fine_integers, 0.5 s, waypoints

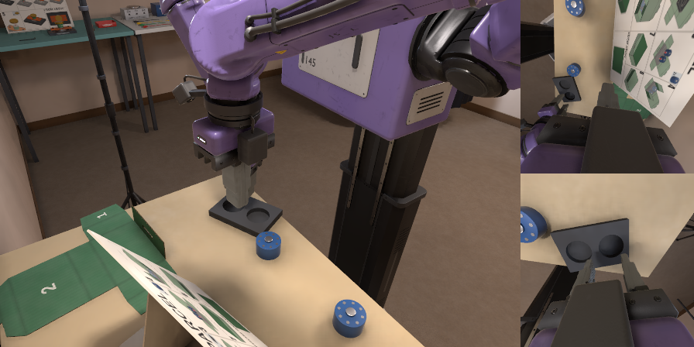R 279 -112 80, -2 -10 -100, 47 -88 7, 50. L 420 145 284, 0 0 -100, 99 15 0, 0. Base. Camera 601 490 589, -44 -69 -57, -85 53 1
27866,-11196,8017,29630,7338,-682,5000,42009,14543,28352,20484,23801,-1,0,0,0,0

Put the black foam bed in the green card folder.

27010,-9041,7285,30652,7106,-98,5000,41986,14562,28375,20341,23849,0,28,-2,0,7
